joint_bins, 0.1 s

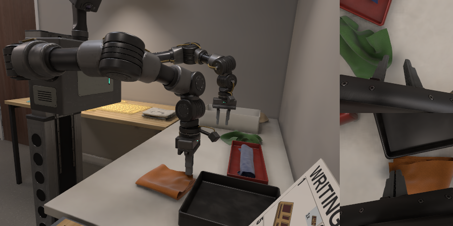R joints 96 7 -111 78 -71 7 159, 583 -86 814, 5 0 -100, 5 -100 1, 2. L joints 107 35 -120 76 -73 18 55, 603 371 881, 0 0 -100, -96 -27 0, 34. Torso joints 654. Base. Camera 776 -754 1161, -37 90 -22, 92 39 5

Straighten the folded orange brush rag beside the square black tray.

128 128 128 127 128 128 128 39 128 128 128 128 128 128 128 79 128 128 128 128
